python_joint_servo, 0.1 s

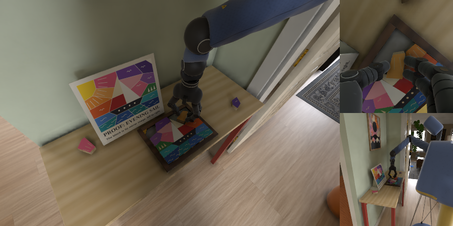R joints 114 29 -127 120 -59 6 -59, 642 -124 50, -1 -1 -100, -57 -82 1, 26, tips 0 -25 177, 15 24 178, -15 24 178. Torso joints 679. Base. Camera 249 84 629, 57 -21 -80, -26 -96 7
arm.servo_j([1.981, 0.497, -2.211, 2.092, -1.033, 0.109, -1.033])
arm.gripper.move(0.026)
arm.move_thumb(0.000, -0.025, 0.177)
arm.move_index(0.015, 0.024, 0.178)
arm.move_middle(-0.015, 0.024, 0.178)
torso.move(0.679)
base.move(0.000, 0.000, 0.000)

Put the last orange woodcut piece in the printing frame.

arm.servo_j([1.977, 0.498, -2.213, 2.092, -1.031, 0.103, -1.035])
arm.gripper.move(0.011)
arm.move_thumb(0.000, -0.020, 0.176)
arm.move_index(0.015, 0.021, 0.177)
arm.move_middle(-0.015, 0.020, 0.177)
